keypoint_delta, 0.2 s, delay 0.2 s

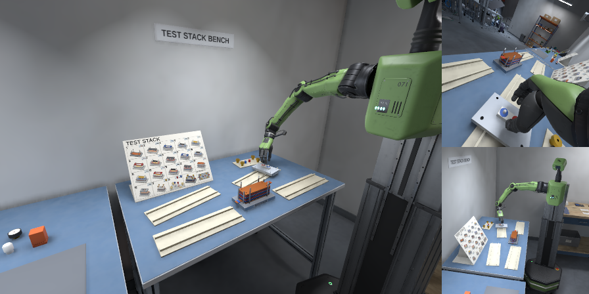R 285 475 1138, 5 99 -11, -63 -5 -77, 42, tips 15 19 125, 24 75 125, 6 76 126, -10 40 66. Base. Camera 559, 0 32 95, 100 -1 0

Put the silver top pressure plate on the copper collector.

R499511497503500508493503505t500500500i500500500m500500500r500500500 B500500500
